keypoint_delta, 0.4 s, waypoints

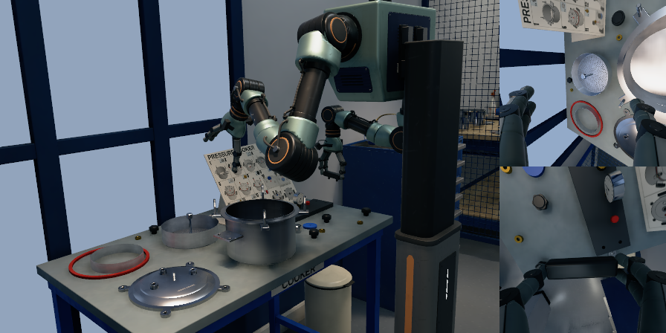R 317 398 1730, 0 100 1, -50 -1 87, 90, tips 0 -55 146, 12 52 147, -12 52 147. L -98 236 1379, -40 81 42, 56 58 -59, 126, tips 0 75 145, 12 -74 147, -12 -74 147. Base. Camera 556, -1 20 98, 100 4 0

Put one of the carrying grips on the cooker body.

R510475476489498509512500488t500526499i500479499m500479499 L499500500
